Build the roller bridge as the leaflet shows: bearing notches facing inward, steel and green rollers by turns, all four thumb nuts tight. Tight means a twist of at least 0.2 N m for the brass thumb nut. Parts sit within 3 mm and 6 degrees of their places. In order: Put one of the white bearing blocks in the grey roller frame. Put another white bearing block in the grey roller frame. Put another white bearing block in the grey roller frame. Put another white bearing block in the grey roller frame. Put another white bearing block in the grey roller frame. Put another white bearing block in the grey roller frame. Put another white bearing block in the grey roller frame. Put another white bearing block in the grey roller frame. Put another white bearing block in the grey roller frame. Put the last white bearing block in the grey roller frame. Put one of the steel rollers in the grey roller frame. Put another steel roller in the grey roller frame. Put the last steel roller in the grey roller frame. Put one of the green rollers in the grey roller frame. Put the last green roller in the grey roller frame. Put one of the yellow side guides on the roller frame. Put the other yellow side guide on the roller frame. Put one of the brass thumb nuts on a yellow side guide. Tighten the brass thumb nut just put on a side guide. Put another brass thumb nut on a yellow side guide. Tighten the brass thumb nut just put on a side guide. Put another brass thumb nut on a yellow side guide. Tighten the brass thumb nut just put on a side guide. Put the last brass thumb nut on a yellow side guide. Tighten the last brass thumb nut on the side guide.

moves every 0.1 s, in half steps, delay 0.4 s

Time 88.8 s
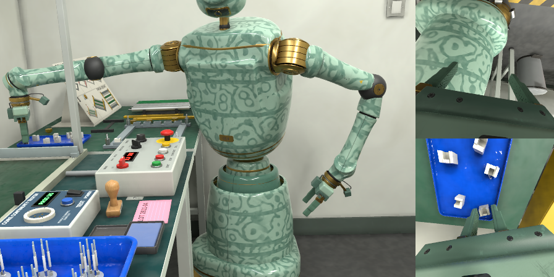C515 R330598636500600500531500405028e387540681 L581673635438577514479501402110e637562630

hold
R502486501
R502470501
R504450500
R511436498500498500500
R534444496500490500500
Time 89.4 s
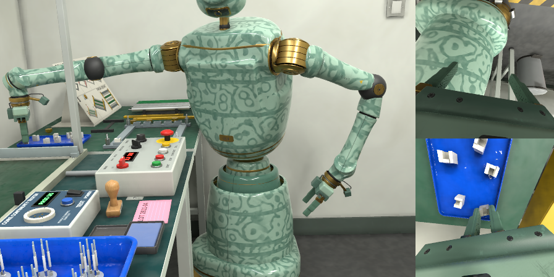C515 R330598636500600500531500405019e387540681 L581673635438577514479501402110e637562630

R561464494501484498500e503480547
R586484491501478498500
R606496490499472497500
R616502489499470497500
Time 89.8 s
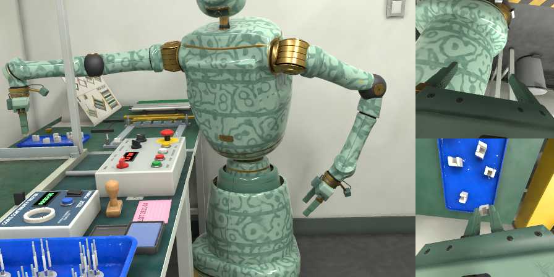C515 R331588635499600500531500405019e387536683 L581673635438577514479501402110e637562630

R620502487500470496500
R620500487502470497500
R620498484502470497500
R620498484499470497500
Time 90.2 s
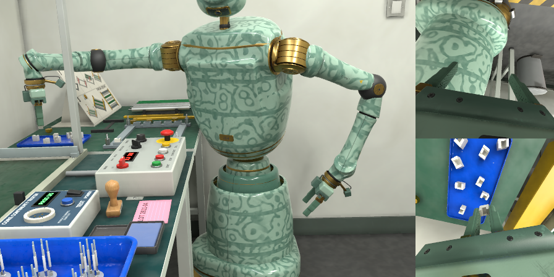C515 R349583633498600500546501411019e388534696 L581673635438577514479501402110e637562630

R620500484499470497500
R620500484499470497500
R620500484502468497500
R615500484502466497500e490498460
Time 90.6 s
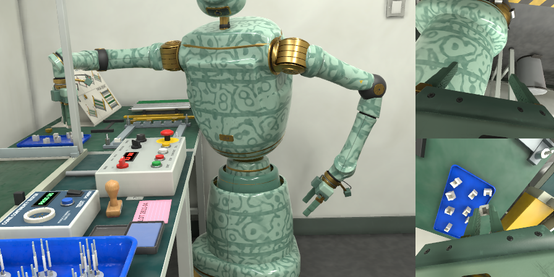C515 R375583630499600500565501424019e390534702 L581673635438577514479501402110e637562630

R607502478501464498500
R598504463501450498500
R586508448499438497500
R562522452499446497500
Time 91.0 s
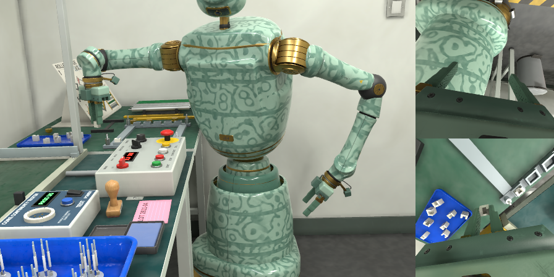C515 R401583627499600500581501442019e389534699 L581673635438577514479501402110e637562630

R539534465498462499500
R519536481498480499500
R506528494
R501516498
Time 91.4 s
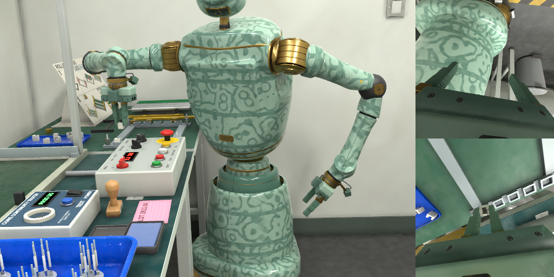C515 R423584620499600501597501475019e387535683 L581673635438577514479501402110e637562630

hold
hold
hold
R502504501500498500500
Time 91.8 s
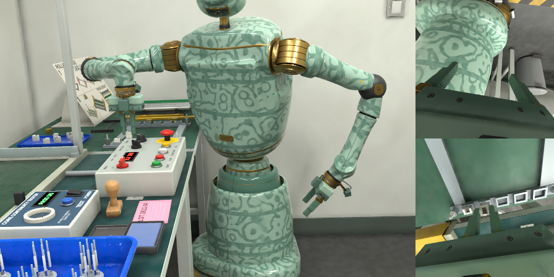C515 R428591615500600500600500493019e388541676 L581673634438577514479501402110e637562630

R502508501
R502510501
R500512500
R500512500
R500512500
